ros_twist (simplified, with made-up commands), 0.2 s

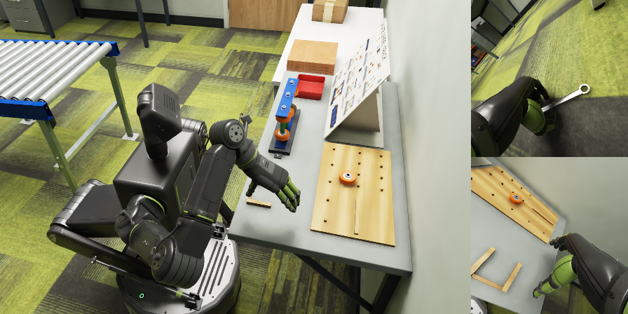R 403 -135 892, 0 0 -100, 100 0 0, 96, tips 15 -12 123, 21 106 124, 4 106 125, -13 107 122, -28 104 102. L 124 391 8, -3 6 -100, 47 -88 -7, 11, tips 18 -28 107, 18 -66 108, 6 -43 74, -10 -40 66, -21 -40 59. Base. Camera 503 -768 1599, -22 71 -67, 96 26 -3

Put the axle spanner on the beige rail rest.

right_twist: {linear: {x: 0.000, y: 0.000, z: 0.000}, angular: {x: 0.00, y: 0.00, z: 0.00}}
right_gripper: {position: 0.096}
right_thumb: {thumb_x: 0.000, thumb_y: 0.000, thumb_z: 0.000}
right_index: {index_x: 0.000, index_y: 0.000, index_z: 0.000}
right_middle: {middle_x: 0.000, middle_y: 0.000, middle_z: 0.000}
right_ring: {ring_x: 0.000, ring_y: 0.000, ring_z: 0.000}
right_little: {little_x: 0.000, little_y: 0.000, little_z: 0.000}
left_twist: {linear: {x: 0.012, y: 0.005, z: -0.033}, angular: {x: -0.02, y: -0.01, z: -0.37}}
left_gripper: {position: 0.011}
left_thumb: {thumb_x: 0.000, thumb_y: 0.000, thumb_z: 0.000}
left_index: {index_x: 0.000, index_y: 0.000, index_z: 0.000}
left_middle: {middle_x: 0.000, middle_y: 0.000, middle_z: 0.000}
left_ring: {ring_x: 0.000, ring_y: 0.000, ring_z: 0.000}
left_little: {little_x: 0.000, little_y: 0.000, little_z: 0.000}
cmd_vel: {linear: {x: 0.000, y: 0.000}, angular: {z: 0.00}}
